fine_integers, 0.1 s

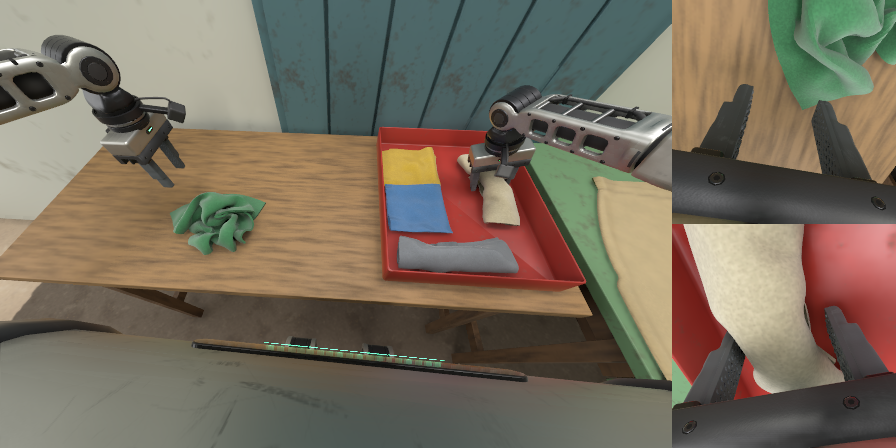R 540 -355 834, 1 -32 -95, 1 95 -32, 62. L 435 399 911, -1 1 -100, -100 -3 0, 48. Base. Head 5 58. Camera 109 6 1271, 53 5 -85, 9 -100 0
53951,-35459,83440,72,30884,-5083,6227,43522,39875,91140,-22533,21831,173,4769,0,0,0,882,10109

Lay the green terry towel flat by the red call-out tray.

53948,-35443,83491,75,30878,-5084,6445,43545,39858,91152,-22531,21831,171,4770,-8,0,-3,877,10109
